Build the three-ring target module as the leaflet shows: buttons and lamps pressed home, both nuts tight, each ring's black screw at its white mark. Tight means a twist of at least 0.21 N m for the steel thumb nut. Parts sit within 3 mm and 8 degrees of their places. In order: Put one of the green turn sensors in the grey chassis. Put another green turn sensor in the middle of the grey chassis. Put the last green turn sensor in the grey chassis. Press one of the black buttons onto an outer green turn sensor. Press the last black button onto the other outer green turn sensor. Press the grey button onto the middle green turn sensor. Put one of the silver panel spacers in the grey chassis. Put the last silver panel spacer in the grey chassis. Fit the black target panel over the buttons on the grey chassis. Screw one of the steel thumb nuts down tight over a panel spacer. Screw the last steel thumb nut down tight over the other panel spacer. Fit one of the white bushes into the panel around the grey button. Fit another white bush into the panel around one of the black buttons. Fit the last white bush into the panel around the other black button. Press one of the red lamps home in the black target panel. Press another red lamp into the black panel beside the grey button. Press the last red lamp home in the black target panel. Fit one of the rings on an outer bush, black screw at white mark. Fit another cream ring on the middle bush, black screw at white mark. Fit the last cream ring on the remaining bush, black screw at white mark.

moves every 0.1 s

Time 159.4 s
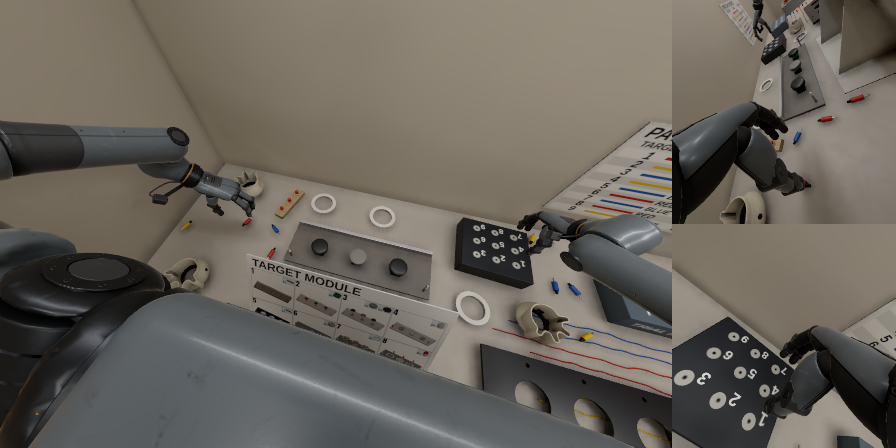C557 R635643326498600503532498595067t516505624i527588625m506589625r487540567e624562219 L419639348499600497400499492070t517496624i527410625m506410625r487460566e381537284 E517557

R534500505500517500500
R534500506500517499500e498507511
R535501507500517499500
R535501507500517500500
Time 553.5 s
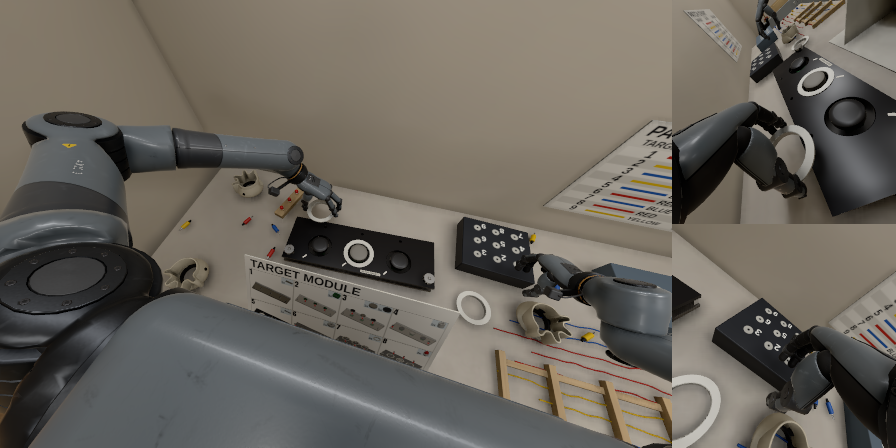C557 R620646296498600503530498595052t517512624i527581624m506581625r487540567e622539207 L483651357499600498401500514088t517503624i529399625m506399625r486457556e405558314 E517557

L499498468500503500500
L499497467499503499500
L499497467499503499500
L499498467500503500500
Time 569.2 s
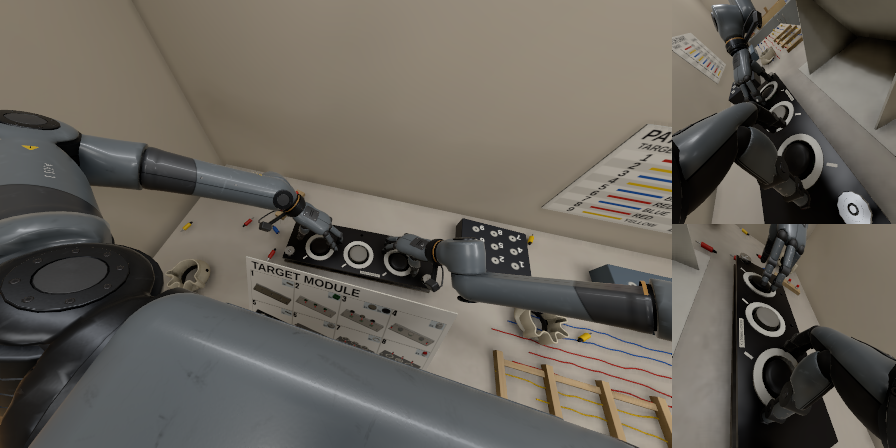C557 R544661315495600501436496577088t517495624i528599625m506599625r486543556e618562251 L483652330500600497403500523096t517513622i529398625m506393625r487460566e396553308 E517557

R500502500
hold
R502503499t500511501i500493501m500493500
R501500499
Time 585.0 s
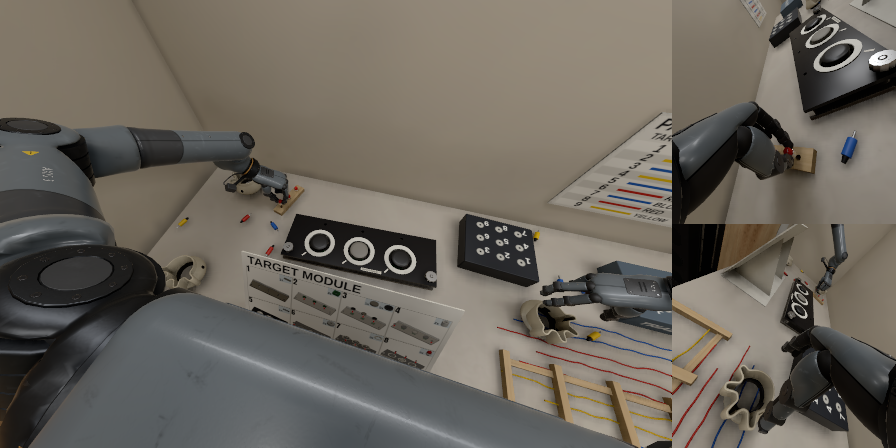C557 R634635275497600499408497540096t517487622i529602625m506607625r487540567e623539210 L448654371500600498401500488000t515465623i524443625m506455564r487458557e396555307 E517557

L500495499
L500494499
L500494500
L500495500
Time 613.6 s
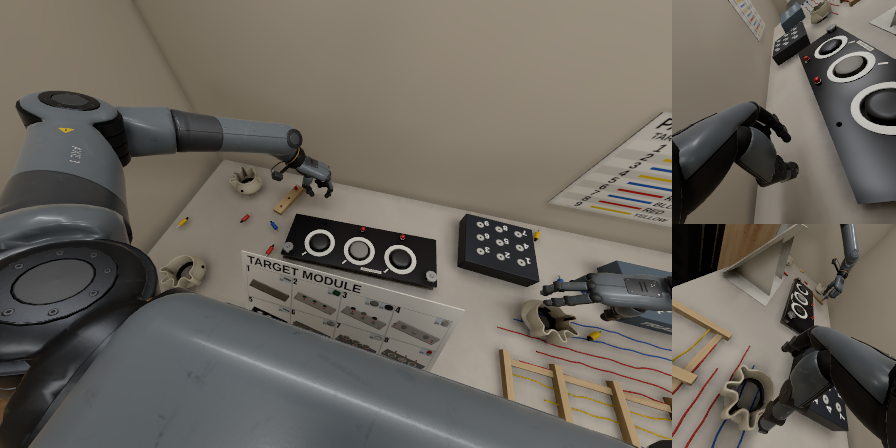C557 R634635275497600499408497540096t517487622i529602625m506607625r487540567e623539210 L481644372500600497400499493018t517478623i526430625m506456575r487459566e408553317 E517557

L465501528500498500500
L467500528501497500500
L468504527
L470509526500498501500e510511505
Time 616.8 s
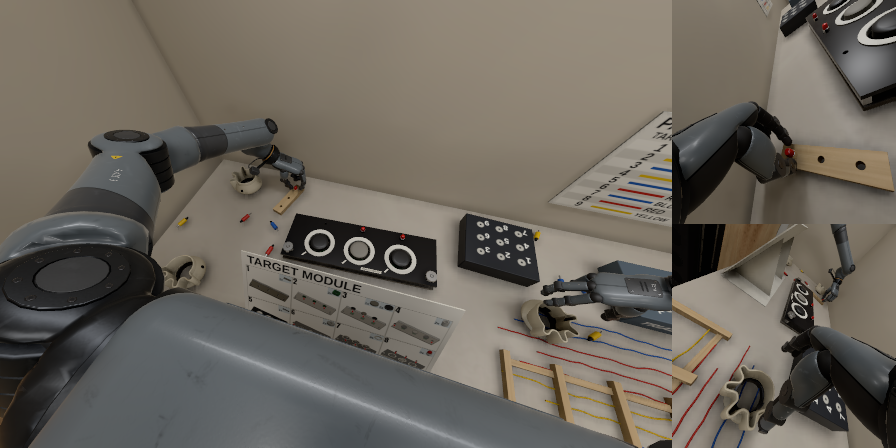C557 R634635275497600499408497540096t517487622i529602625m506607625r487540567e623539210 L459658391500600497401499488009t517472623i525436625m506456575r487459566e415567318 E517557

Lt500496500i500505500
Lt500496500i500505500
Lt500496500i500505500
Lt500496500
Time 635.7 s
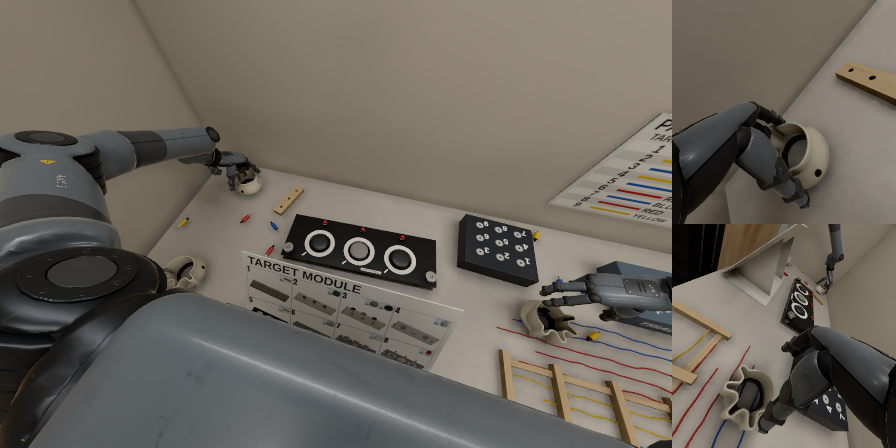C557 R634636275497600499408497540096t517487622i529602625m506607625r487540567e623539210 L410656398502600498443499418071t517512622i529394624m506456574r487460567e397560308 E517557

L500505499
L500505500
L499505500
L499504500
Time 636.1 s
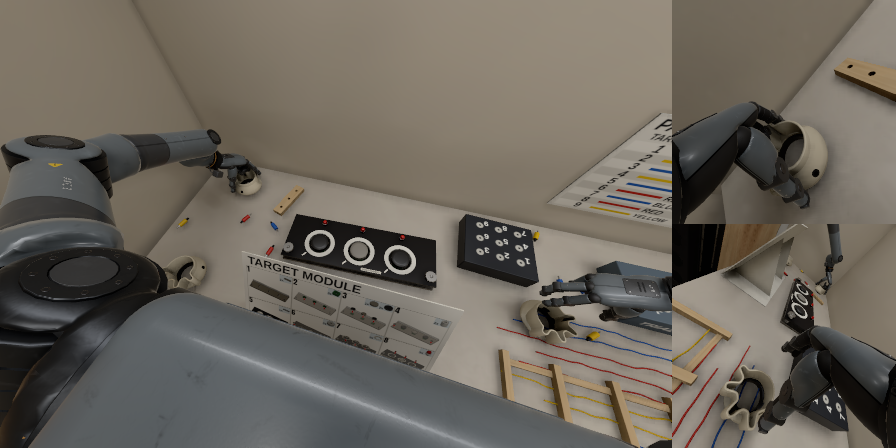C557 R634636275497600499408497540096t517487622i529602625m506607625r487540567e623539210 L410658398502600498443499418071t517512622i529394624m506456574r487460567e398562308 E517557

L499503500
L500500500m500500501
hold
L499500500
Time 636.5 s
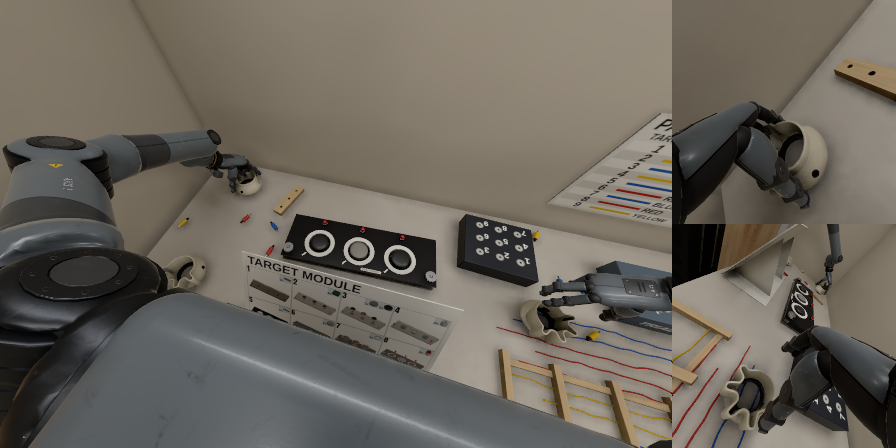C557 R634636275497600499408497540096t517487622i529602625m506607625r487540567e623539210 L410658398502600498443499418071t517513622i529394624m506456575r487460567e398562308 E517557

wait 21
Lm500500499
hold
hold
hold
hold
hold
Lm500500501
hold
hold
hold
hold
hold
hold
Lm500500499
hold
hold
hold
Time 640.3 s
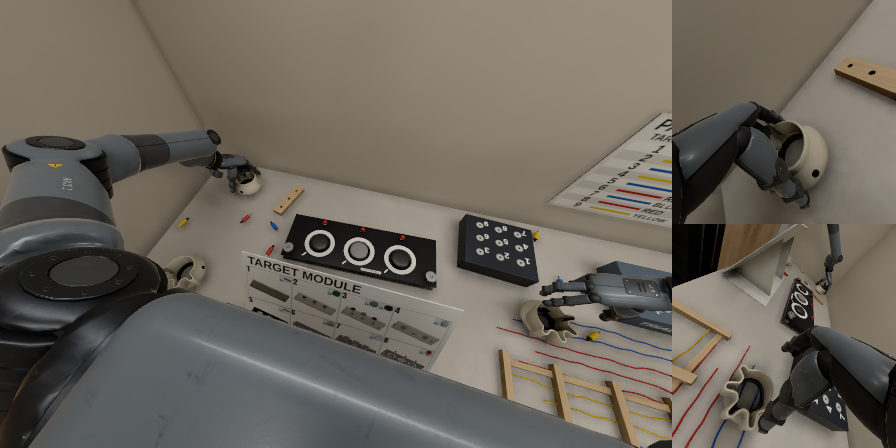C557 R634636275497600499408497540096t517487622i529602625m506607625r487540567e623539210 L410658398502600498443499418071t517513622i529394624m506456575r487460567e398562308 E517557

hold
hold
hold
Lm500500501
hold
hold
hold
hold
hold
hold
Lm500500499
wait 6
Lt500497501i500503501m500500501
L500500499t500489502i499509502
L499499499i499509501
Lt500495501
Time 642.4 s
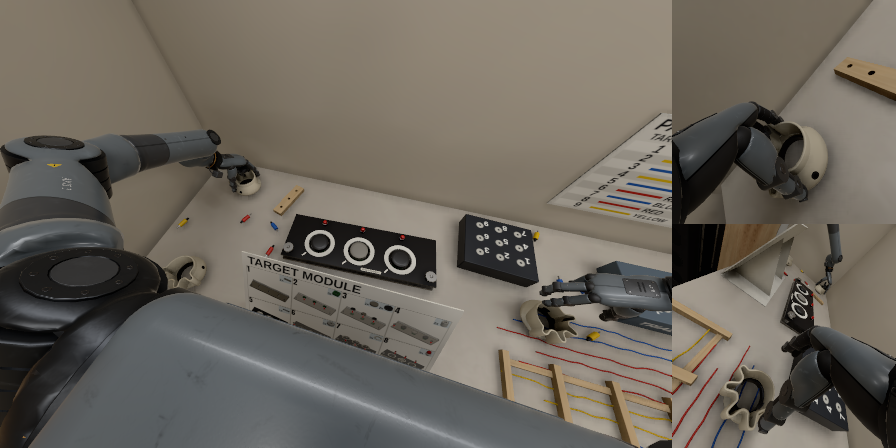C557 R634636275497600499408497540096t517487622i529602625m506607625r487540567e623539210 L410658398502600498443499418062t517507623i528400625m506456575r487460567e397562307 E517557

Lt500496501i500502501m500500499
Lt500488502i499509502m500500497r500500498
Lt501479503i499518503r500500497
Lt501478502i499521502m500500497
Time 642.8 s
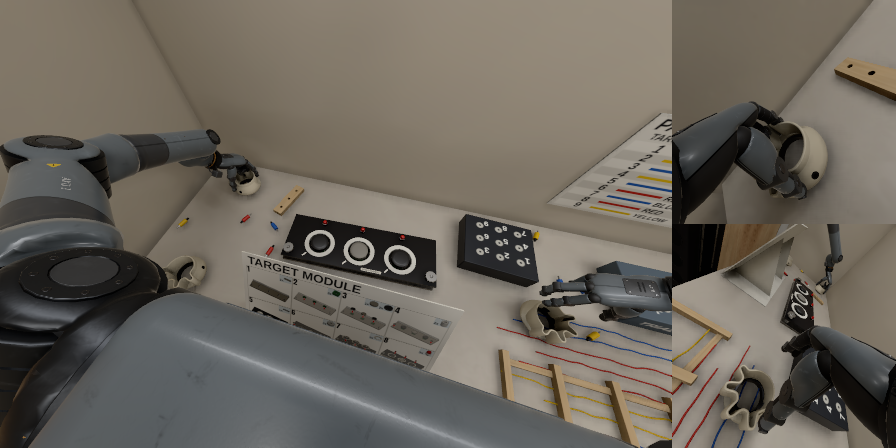C557 R634636275497600499408497540096t517487622i529602625m506607625r487540567e623539210 L410658398502600498443499418057t516504624i528405626m506456573r487460565e397562308 E517557

Lt502477501m500500497r500500497
Lt502476501i499517501m500500497r500500497
Li499516501m500500497r500500497
Li499516501m500500497r500500497
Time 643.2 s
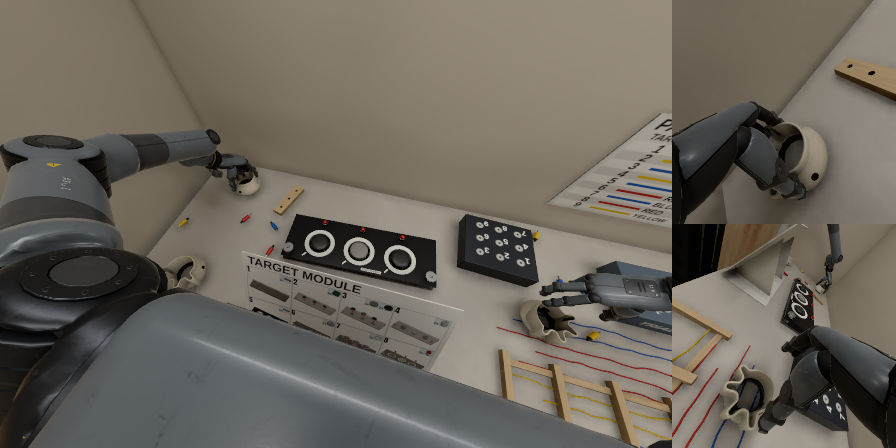C557 R634636275497600499408497540096t517487622i529602625m506607625r487540567e623539210 L410658398502600498443499418056t515504624i528407626m506456569r487460561e397562308 E517557

L500500499
L500499500i499516501m500500497r500499497
L500497500
L500496500t503476502i499516501m500500497r500499498
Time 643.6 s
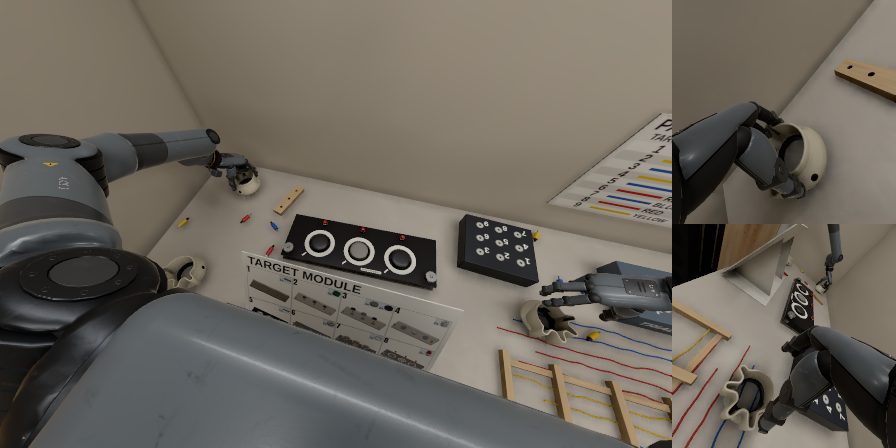C557 R634636275497600499408497540096t517487622i529602625m506607625r487540567e623539210 L410657398502600498443499418054t515502624i528407626m506456566r487459558e397561307 E517557

L500495500
L500494501
L500494501t504479501i499517501m500499499r500499499
L500495500
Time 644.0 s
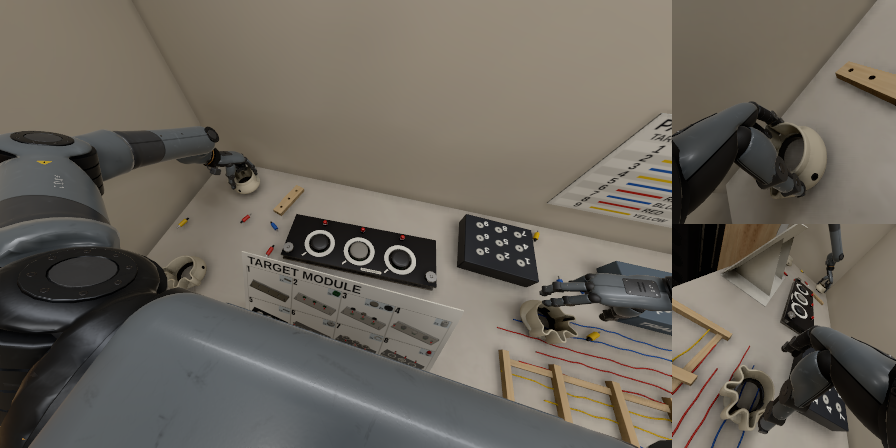C557 R634636275497600499408497540096t517487622i529602625m506607625r487540567e623539210 L410655398502600498443499418054t516502624i528406626m506455564r487458557e396560307 E517557

hold
L500498500
hold
hold
hold
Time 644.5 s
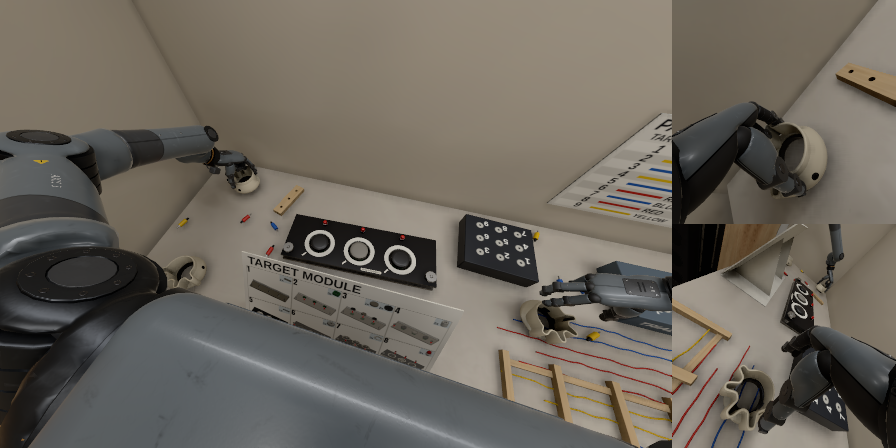C557 R634636275497600499408497540096t517487622i529602625m506607625r487540567e623539210 L410654398502600498443499418055t516502624i528406626m506455564r487458557e396559307 E517557

L501493498
L502485496
L504476493
L507473490500501500500
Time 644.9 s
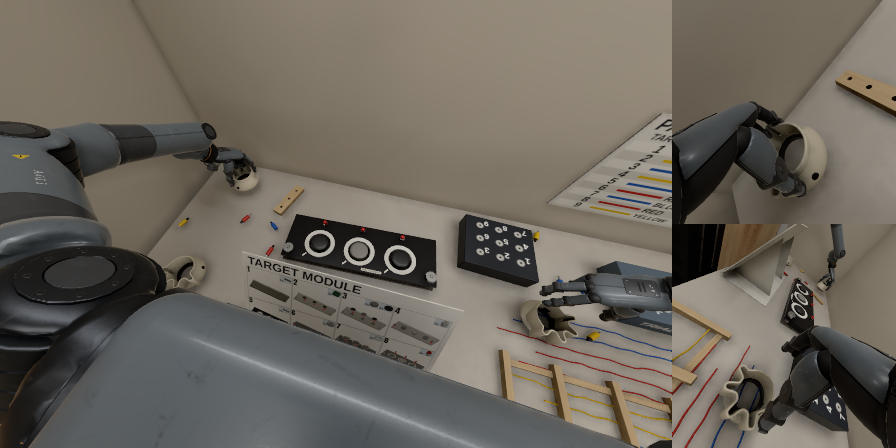C557 R634636275497600499408497540096t517487622i529602625m506607625r487540567e623539210 L411649396502600498443499418055t516502624i528406626m506455564r487458557e393554304 E517557

L511476489500502500500
L515482487500504500500
L520489483500505500500
L524494480500506500500e495485493
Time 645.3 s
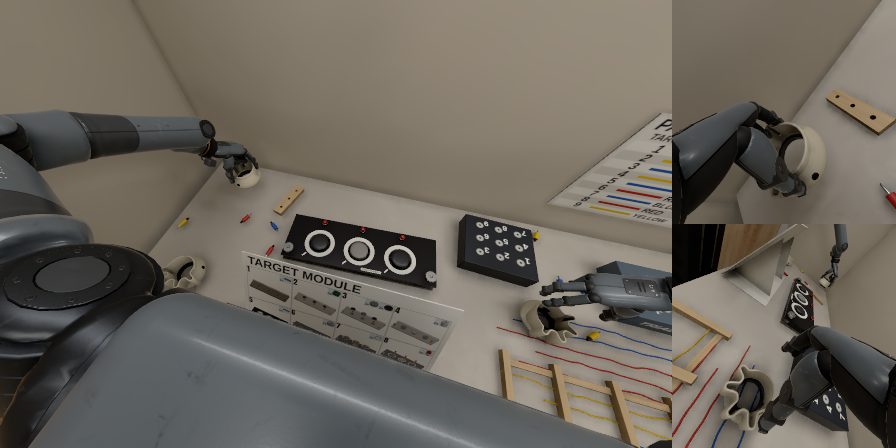C557 R634636275497600499408497540096t517487622i529602625m506607625r487540567e623539210 L417640390501600498439499421055t516502624i528406626m506455564r487458557e389546300 E517557

Re500500500 L526496478500507500500
L527497478500507500500e497490494
L527498477499507499500t501479501i499517501r500499500
L527496479500507499500
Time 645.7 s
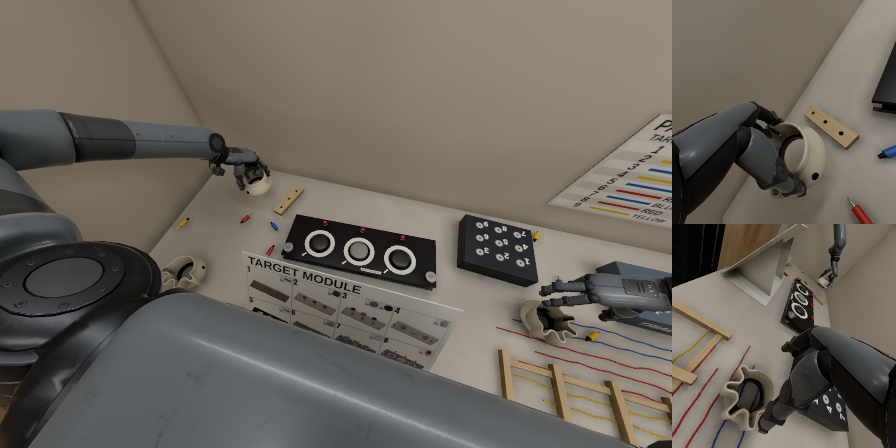C557 R634636275497600499408497540096t517487622i529602625m506607625r487540567e623540210 L429639381501600498431500428055t516502624i528406626m506455564r486458557e388541297 E517557

L526500478500507500500
L527499479500507500500
L527498479499507500500
L527498478499507500500
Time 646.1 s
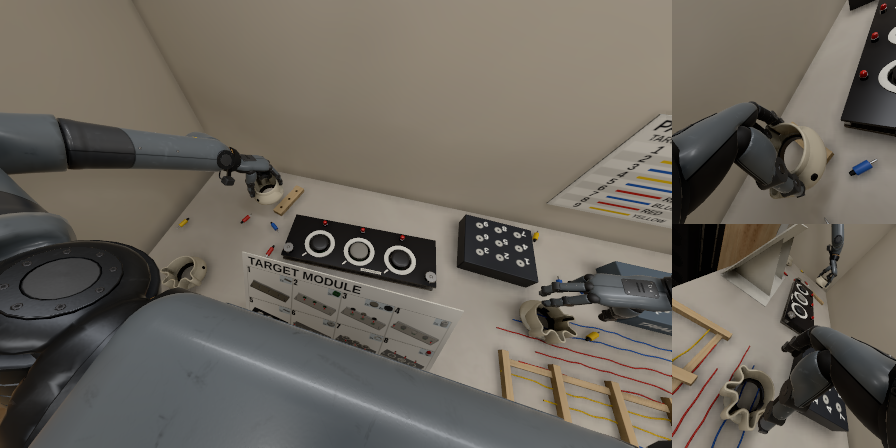C557 R634636275497600499408497540096t517487622i529602625m506607625r487540567e623540210 L441639371501600498423499436054t515501624i528406626m506455564r486457557e387539295 E517557

L526499478500507500500
L526499478500507500500t504479501
L526499478500507500500
L526499478500506500500
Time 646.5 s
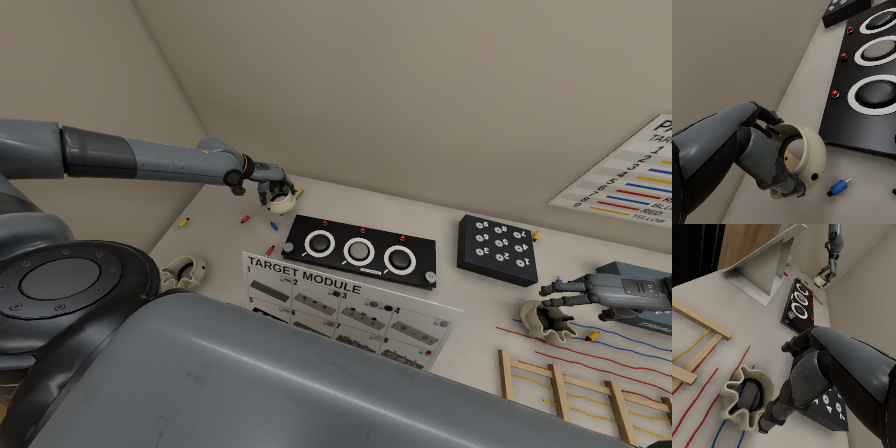C557 R634636275497600499408497540096t517487622i529602625m506607625r487540567e623540210 L452638362500600498417499445054t516502624i528406626m506455564r486457557e386539294 E517557

L525499477499506500500
L524500476499506501500
L525501476499506501500e502501504
L525501476499506501500
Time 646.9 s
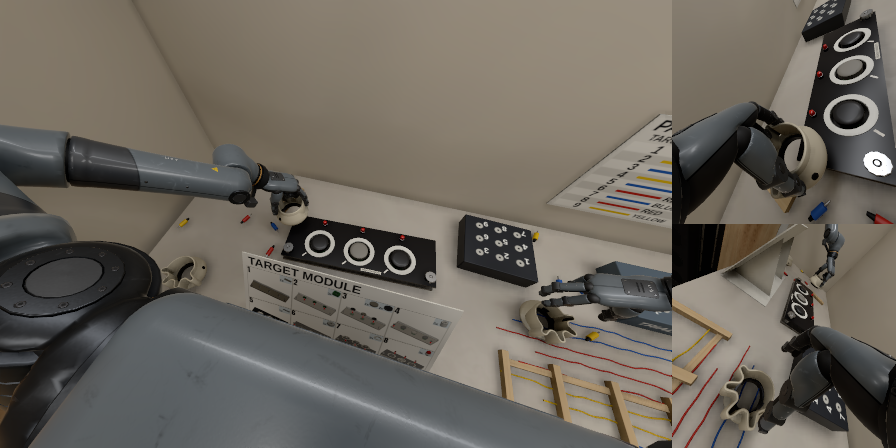C557 R634636275497600499408497540096t517487622i529602625m506607625r487540567e623540210 L461638353499600497413497451054t516502624i528406626m506455564r486457557e387540295 E517557

L525500477499506501500
L525500476499506501500
L525500476499506501500
L524500476500505502500
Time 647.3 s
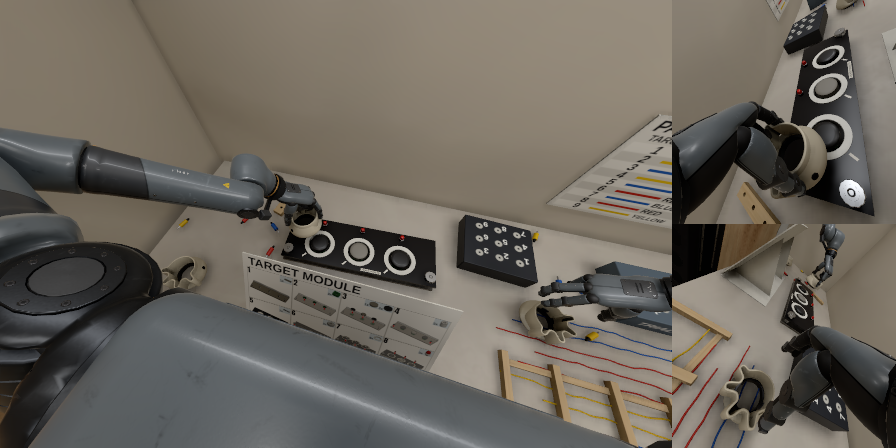C557 R634636275497600499408497540096t517487622i529602625m506607625r487540567e623540210 L472639342496600496409495460054t516502624i528406626m506455564r486457557e388543297 E517557

L522503477500505502500
L519506480499505501500
L515509485499504500500
L511510490
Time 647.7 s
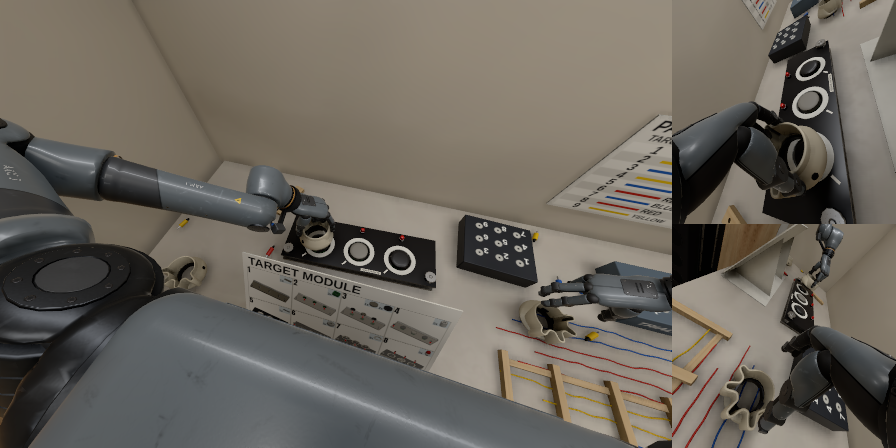C557 R634636275497600499408497540096t517487622i529602625m506607625r487540567e623540210 L482641332494600495406492467054t516501624i528406626m506455564r486457557e390548301 E517557

L505510495500501500500
L501509498
L499506499
hold
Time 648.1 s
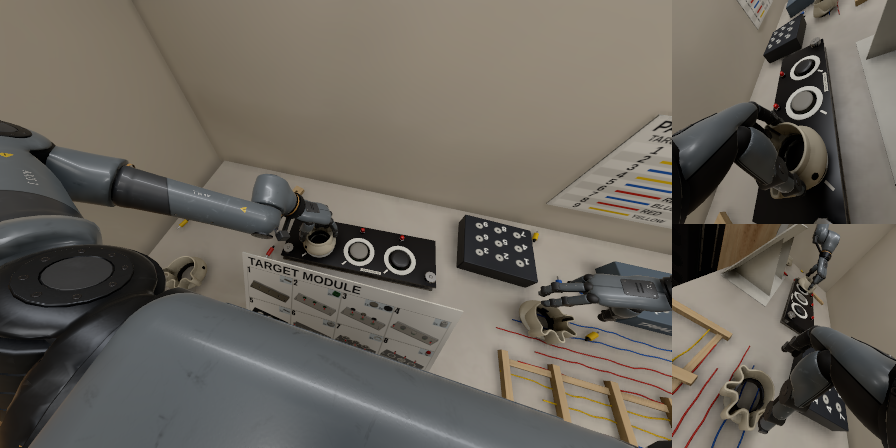C557 R634636275497600499408497540096t517487622i529602625m506607625r487540567e623540210 L484645331493600495406492468054t516501624i528406626m506455564r486457557e391552302 E517557

hold
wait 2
L500500501
hold
L499501501
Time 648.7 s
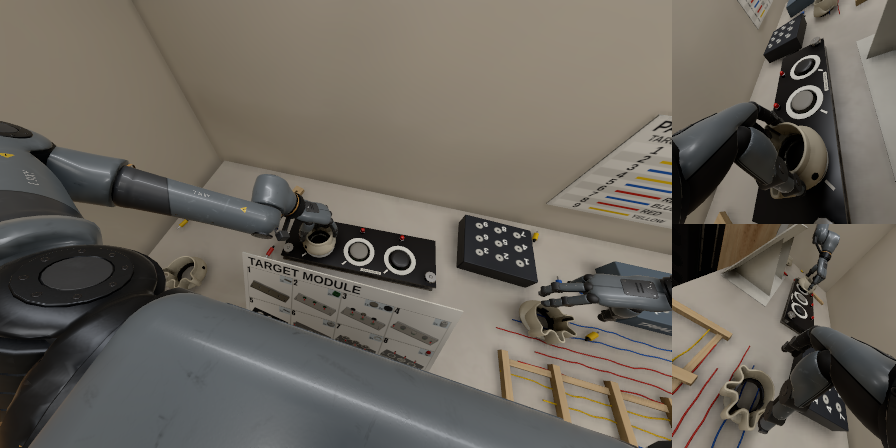C557 R634636275497600499408497540096t517487622i529602625m506607625r487540567e623540210 L483645331494600495406492468054t516501624i528406626m506455564r486457557e391552302 E517557

hold
L499502500
hold
L500501500
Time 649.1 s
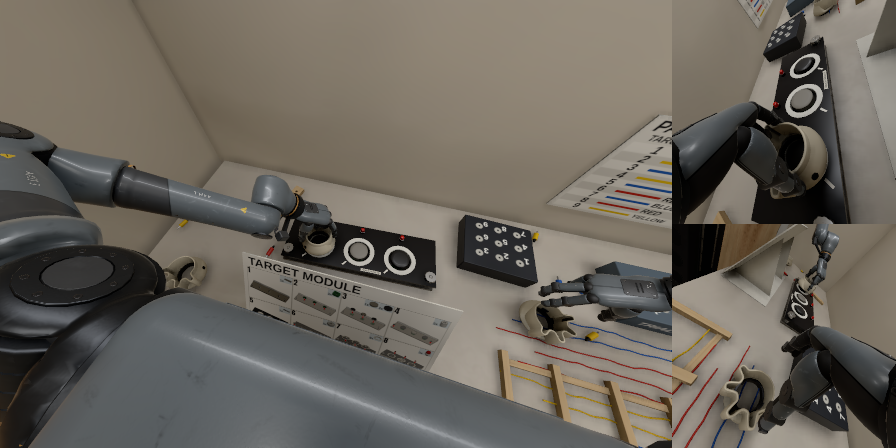C557 R634636275497600499408497540096t517487622i529602625m506607625r487540567e623540210 L483646331494600495406492468054t516501624i528406626m506455564r486457557e391552302 E517557

L500502500
hold
L500501500
L500502500
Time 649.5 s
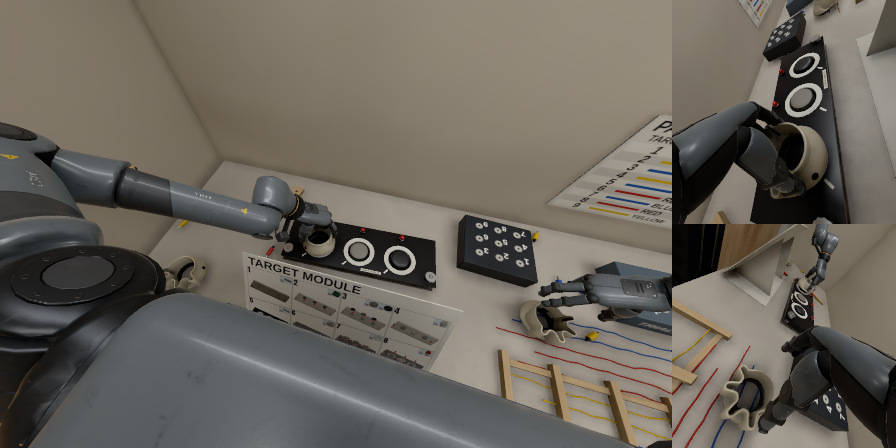C557 R634636275497600499408497540096t517487622i529602625m506607625r487540567e623540210 L483647331494600495406492468054t516501624i528406626m506455564r486457557e391552302 E517557

hold
L500501500
L500501500e502498502
Re500501499 L500502500
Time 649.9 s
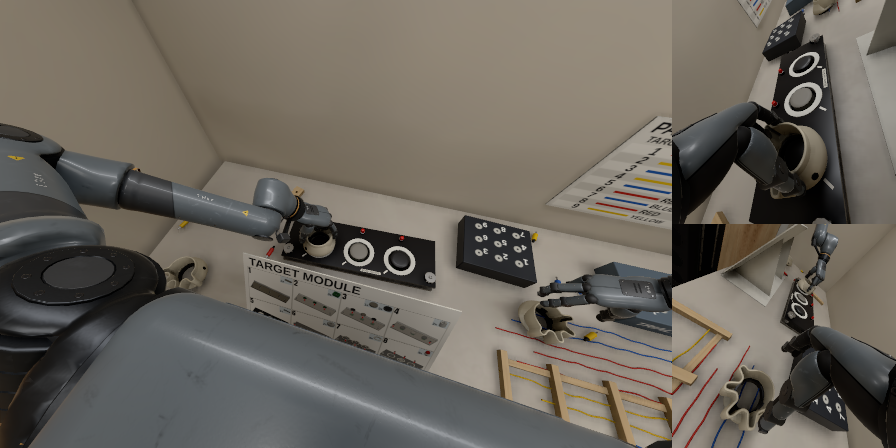C557 R634637275497600499408497540096t517487622i529602625m506607625r487540567e623541210 L483649332494600496406492468054t516501624i528406626m506455564r486457557e391554302 E517557

hold
L499502499t501479501i499517501
R501498501 L500500500
R500500501
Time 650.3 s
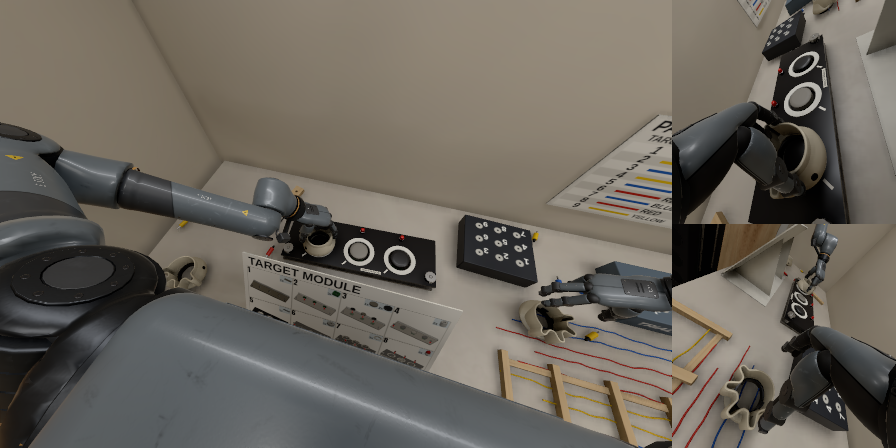C557 R634636275497600499408497540096t517487622i529602625m506607625r487540567e623540210 L483648331493600496406492468054t515501624i528407626m506455564r486457557e391553302 E517557

hold
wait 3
L499500500
L499501500
L500502499t504479501
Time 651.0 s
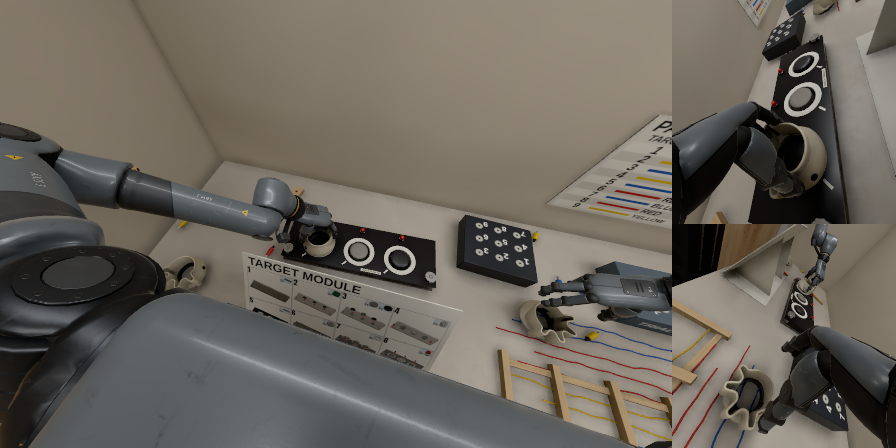C557 R634636275497600499408497540096t517487622i529602625m506607625r487540567e623540210 L483648331494600496406492468054t515501624i528406626m506455564r486457557e391553302 E517557

L500502499
hold
L500502499
hold
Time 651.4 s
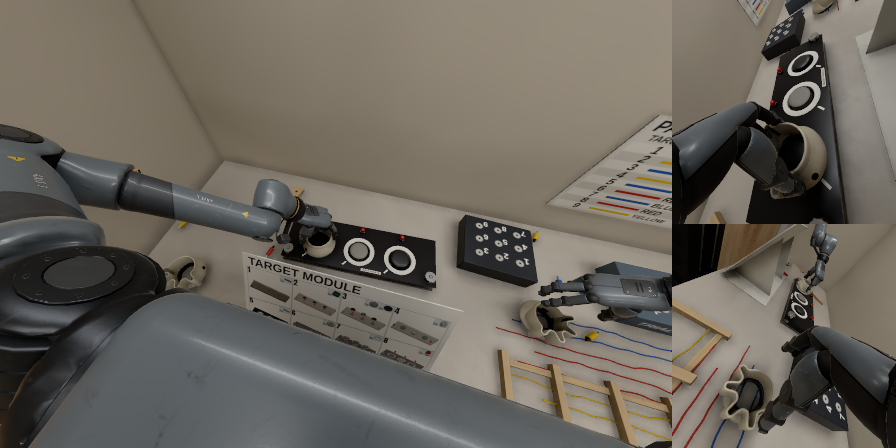C557 R634636275497600499408497540096t517487622i529602625m506607625r487540567e623540210 L483649331494600495406492468054t516501624i528406626m506455564r486457557e391554302 E517557

L500501500
L500501500
L500502500
L500502500
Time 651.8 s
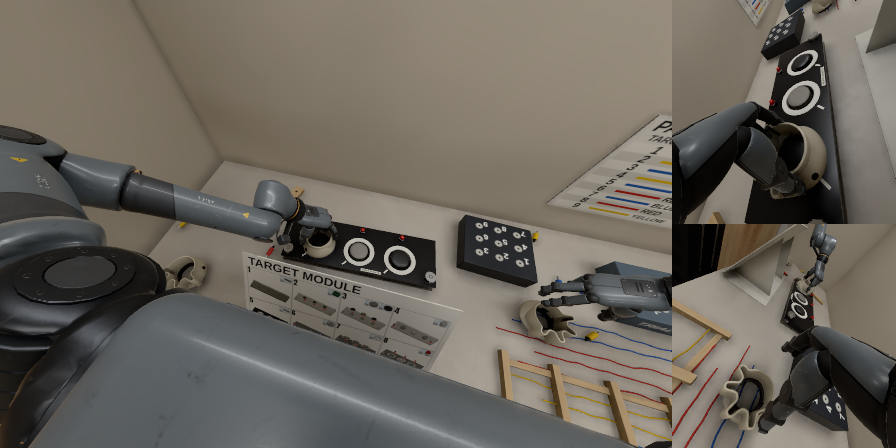C557 R634636275497600499408497540096t517487622i529602625m506607625r487540567e623540210 L483650331494600495406492468054t516501624i528406626m506455564r486457557e391554302 E517557

L499502500
L499502500
L500501500
hold
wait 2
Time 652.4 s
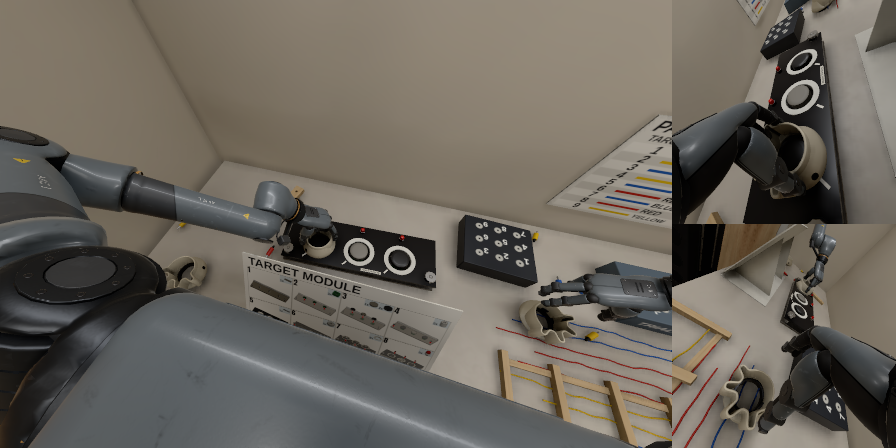C557 R634636275497600499408497540096t517487622i529602625m506607625r487540567e623540210 L483650331493600495406492468054t516501624i528406626m506455564r486457557e392555302 E517557

hold
hold
L499501500
hold
L500502500
hold
L500500500
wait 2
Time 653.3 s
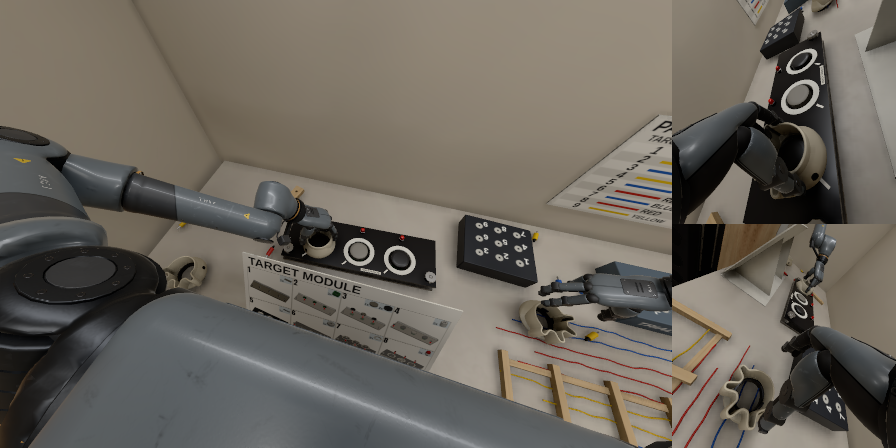C557 R634636275497600499408497540096t517487622i529602625m506607625r487540567e623540210 L483650331493600495406492468054t516502624i528406626m506455564r486457557e392555303 E517557

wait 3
Lt502481501i499515501
Lt501491501i500507501
Lt500501500i500499500
Lt500501500
L499500500t500501500i500499500
Lt500501500i500498500
Lt500503500i500497500
Lt501508498i501493498m500501505r500502504
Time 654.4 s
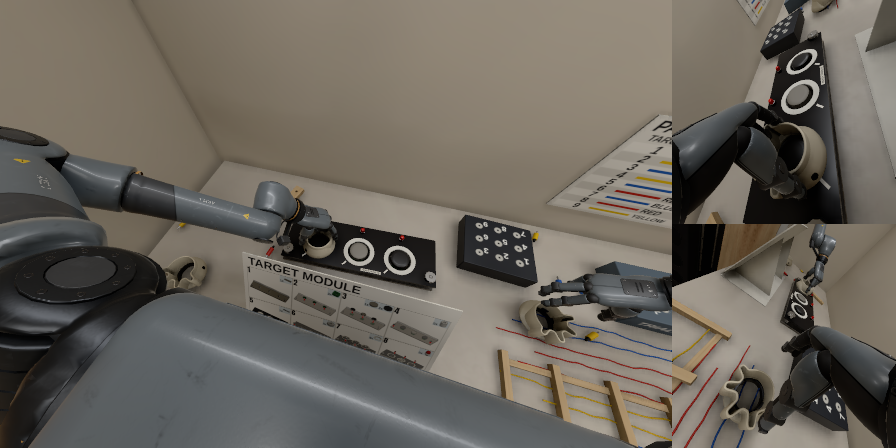C557 R634636275497600499408497540096t517487622i529602625m506607625r487540567e623540210 L483650331494600495406492468061t516505624i528401626m506455564r486457557e391555302 E517557

Li501492497m500500506r500501505
Li501494498m500500506r500501505
Li500497499m500500506r500501505
Lt500501500m500501505r500501505
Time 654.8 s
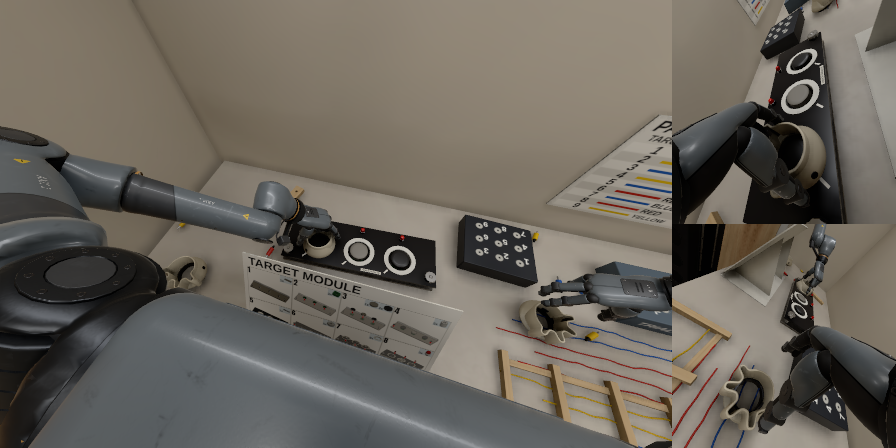C557 R634636275497600499408497540096t517487622i529602625m506607625r487540567e623540210 L483650331494600495406492468071t517512622i529394623m506456571r487459562e391555302 E517557

Lt500501500r500501504
Lm500500502
hold
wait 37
L500499500
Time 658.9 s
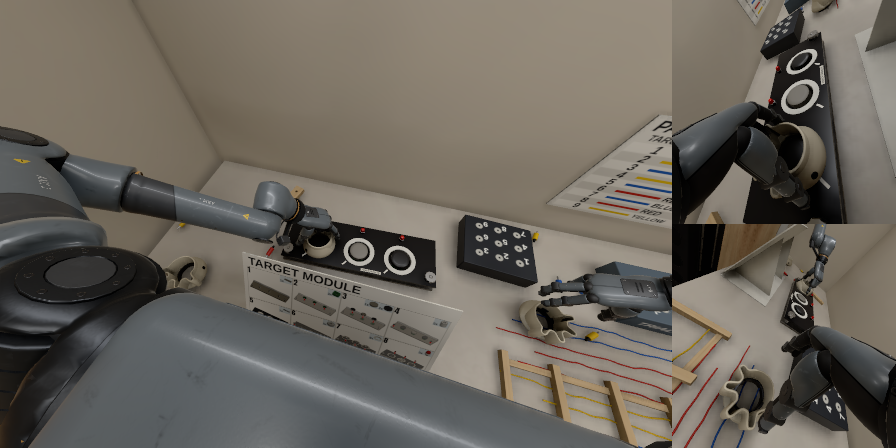C557 R634636275497600499408497540096t517487622i529602625m506607625r487540567e623540210 L483650331494600495406492468071t517513622i529395623m506456575r487460566e391555302 E517557

L500498500
L500498500
L500498500
L500497500
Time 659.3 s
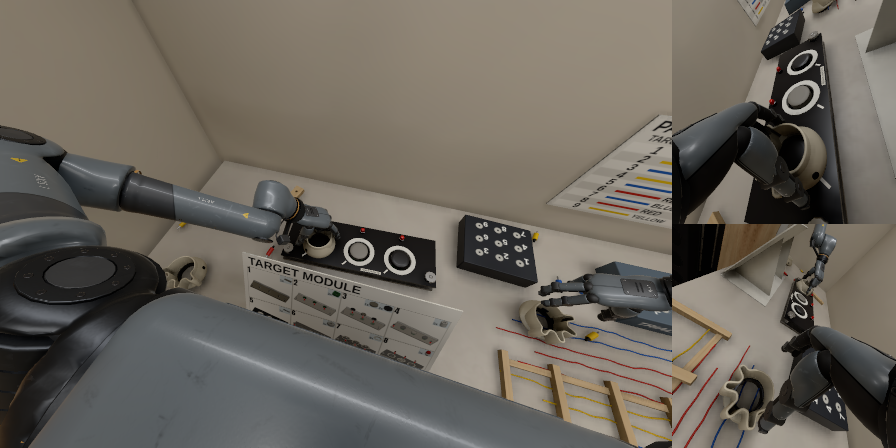C557 R634636275497600499408497540096t517487622i529602625m506607625r487540567e623540210 L483650331494600495406492468071t517513622i529395623m506456575r487460566e391554302 E517557

hold
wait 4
R500499500 L501499500
R500495500e500495500 L500494500e500495500
R500487500e500487500 L500487500e500487500
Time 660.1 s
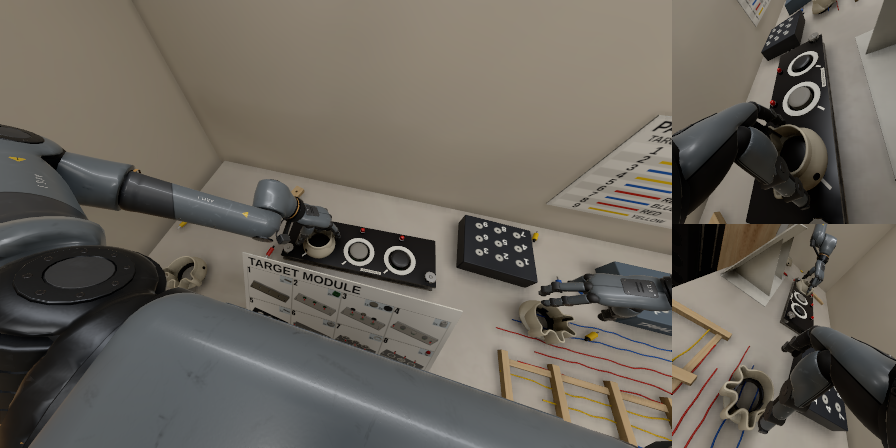C557 R634636275496600499408497540096t517487622i529602625m506607625r487540567e623540210 L483649331494600495406492468071t517513622i529395623m506456575r487460566e391554302 E517557

R500480500e500480500 L500480500e500480500
R500475499e500477499 L500475499e500476500
R500473499e499476498 L500473500e499475499
R500477500e500479499 L499478500e500479500
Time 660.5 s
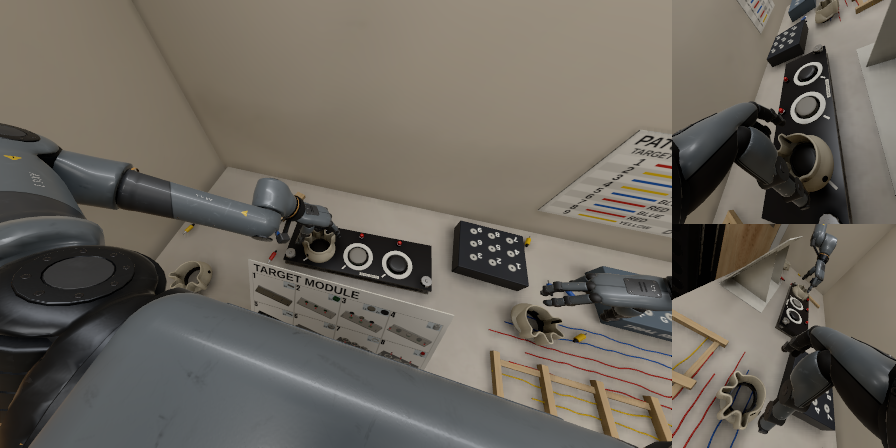C557 R634635275497600499408497540096t517487622i529602625m506607625r487540567e623539210 L483647331494600496406493468071t517513622i529395623m506456575r487460566e391553302 E517557

R499480501e500480500 L499481500e500480500
R499481500e500480501 L500480500e500480500
R500482500e500482500 L500482500e500482500
R500488500e501486502 L500488500e501486501
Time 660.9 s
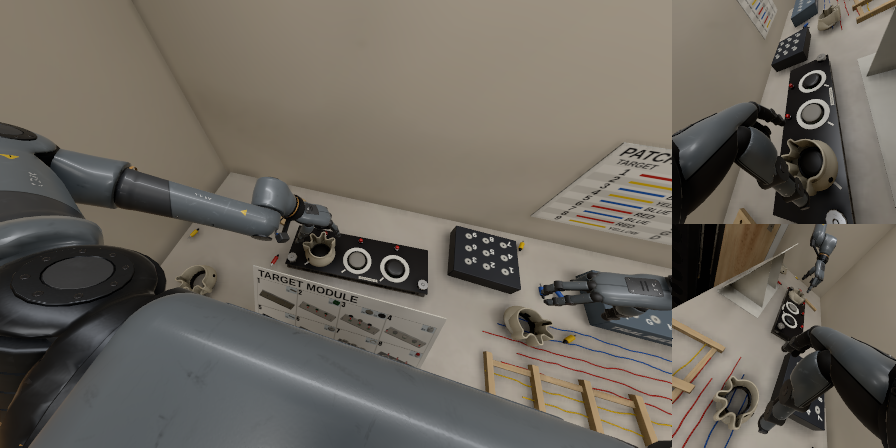C557 R634634275497600499408497540096t517487622i529602625m506607625r487540567e623539209 L483647331494600495406492468071t517513622i529395623m506456575r487460566e391552302 E517557

hold
R500500500
L500500500
hold
